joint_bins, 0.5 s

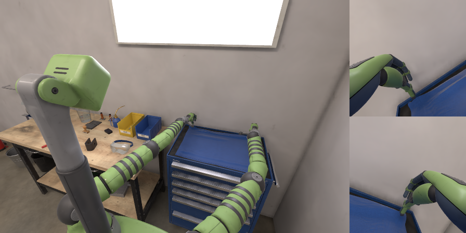R joints 33 82 82 36 -133 20 36, 1012 -479 1042, 62 -11 -78, 77 -14 63, 30, tips 15 18 147, 23 63 144, 7 63 143. L joints -25 93 -79 24 -77 -10 137, 1028 -7 1041, 62 -11 -78, -77 14 -63, 29, tips 15 -19 147, 24 -64 143, 6 -63 144. Torso joints 523. Camera -174 -262 1761, 83 29 -48, 33 -94 -1

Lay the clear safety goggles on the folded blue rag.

132 122 126 138 141 140 122 65 128 128 128 128 128 128 128 128 128 119 122 129 145 126 118 125 63 128 128 128 128 128 128 128 128 128 128
